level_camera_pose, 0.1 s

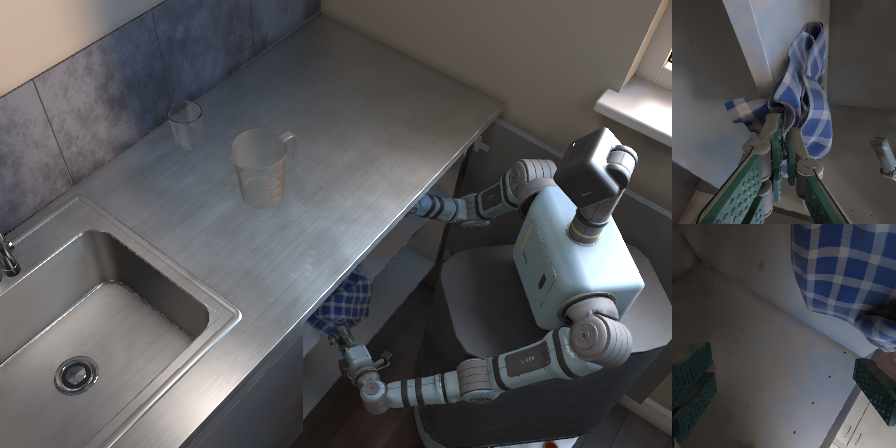R 44 1417 1040, -80 50 -33, 59 59 -55, 110. L 78 1549 875, -31 31 90, -10 -95 29, 2. Camera 2090, 3 78 62, 100 -4 0
R511854510420550467559559445110 L519887469469531590490405529002

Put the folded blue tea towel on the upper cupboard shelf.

L519888469468531590490405529000
